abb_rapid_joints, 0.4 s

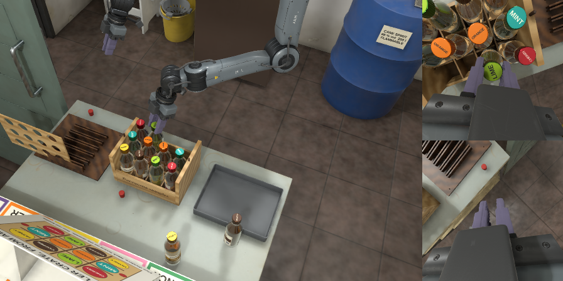R joints -11 28 -13 115 -36 -73 73, 407 -252 1125, 39 -8 -92, -21 -98 0, 15. L joints 4 12 -31 89 -9 -68 36, 467 104 1047, 34 -4 -94, -10 -100 1, 29. Torso joints 788. Base. Camera 968 822 2134, -45 -40 -80, -73 68 6
T_ROB_R: MoveAbsJ [-10.7,27.5,-13.4,114.7,-36.0,-72.9,72.6], vmax, fine, tool0;
T_ROB_R: g_MoveTo 14.8;
T_ROB_L: MoveAbsJ [4.1,11.6,-31.3,88.8,-8.9,-67.7,36.3], vmax, fine, tool0;
T_ROB_L: g_MoveTo 29.3;
Set_torso [788.3];
Set_base [0.0,0.0,0.0];

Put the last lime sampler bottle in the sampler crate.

T_ROB_R: MoveAbsJ [-10.8,27.4,-13.2,114.7,-36.2,-73.0,72.5], vmax, fine, tool0;
T_ROB_L: MoveAbsJ [5.1,12.2,-33.1,85.6,-9.0,-65.0,38.1], vmax, fine, tool0;
T_ROB_L: g_MoveTo 18.2;
Set_base [0.1,0.1,0.0];
